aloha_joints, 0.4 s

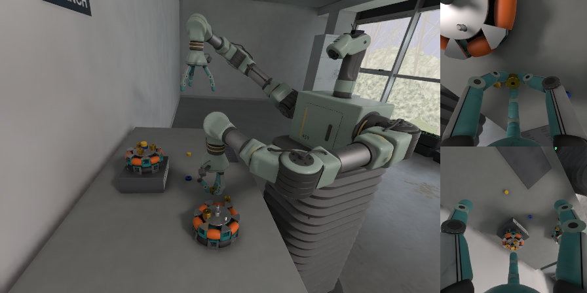R joints 142 53 -117 81 -119 142 59, 450 -412 364, 0 0 -100, 0 100 0, 142, tips 0 -82 147, 71 41 147, -71 41 147. L joints 82 5 -81 85 -140 120 18, 497 -45 66, 1 0 -100, 95 -32 1, 19, tips 0 17 146, 16 -10 146, -15 -8 146. Torso joints 341. Base. Camera 756 522 513, -40 -82 -41, -91 41 7
[1.439, 0.095, -1.407, 1.476, -2.443, 2.101, 0.320, 0.13, 0.000, 0.017, 0.146, 0.016, -0.010, 0.146, -0.015, -0.008, 0.146, 2.473, 0.928, -2.045, 1.411, -2.085, 2.484, 1.036, 1.00, 0.000, -0.082, 0.147, 0.071, 0.041, 0.147, -0.071, 0.041, 0.147, 0.341, 0.000, 0.000, 0.000]

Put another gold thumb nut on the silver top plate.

[1.472, 0.195, -1.328, 1.551, -2.488, 2.241, 0.911, 0.03, 0.000, 0.004, 0.140, 0.001, 0.000, 0.138, 0.001, 0.000, 0.138, 2.475, 0.926, -2.047, 1.408, -2.085, 2.486, 1.032, 1.00, 0.000, -0.082, 0.147, 0.071, 0.041, 0.147, -0.071, 0.041, 0.147, 0.340, 0.000, 0.000, 0.000]
